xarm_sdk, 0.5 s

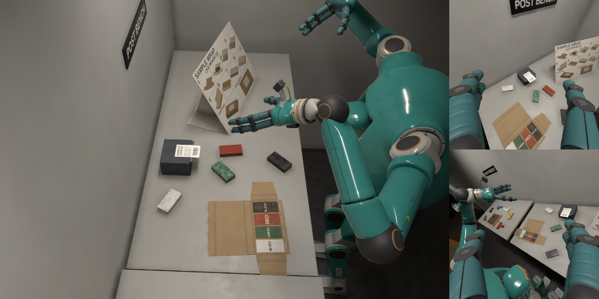R 301 -86 530, 48 76 -44, 64 -65 -41, 126, tips 0 -75 146, 12 74 147, -12 74 147. L 467 236 455, 77 -39 -50, -49 -87 -7, 126, tips 0 75 145, 12 -74 147, -12 -74 147. Base. Camera 421 989 1141, 11 -66 -74, -99 -17 1
right.set_servo_cartesian([301.5, -86.4, 529.5, -136.6, -53.0, 7.7])
right.set_gripper_position(850)
right.move_thumb(0.0, -74.9, 145.6)
right.move_index(11.5, 73.6, 146.7)
right.move_middle(-11.5, 73.6, 146.7)
left.set_servo_cartesian([467.5, 236.3, 455.5, -171.7, -59.5, -36.7])
left.set_gripper_position(850)
left.move_thumb(0.0, 75.1, 145.4)
left.move_index(11.5, -74.1, 146.5)
left.move_middle(-11.5, -74.1, 146.5)
base.move(0.0, 0.0, 0.0)

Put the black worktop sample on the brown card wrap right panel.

right.set_servo_cartesian([312.1, -73.8, 456.7, -140.4, -44.7, 17.2])
right.set_gripper_position(802)
right.move_thumb(0.0, -67.4, 146.0)
right.move_index(11.5, 66.7, 147.0)
right.move_middle(-11.5, 66.7, 147.0)
left.set_servo_cartesian([456.5, 248.8, 386.0, -185.4, -54.4, -18.9])
left.set_gripper_position(822)
left.move_thumb(0.0, 68.5, 147.5)
left.move_index(11.5, -67.7, 148.5)
left.move_middle(-11.5, -67.7, 148.5)
base.move(0.0, 0.1, 0.0)
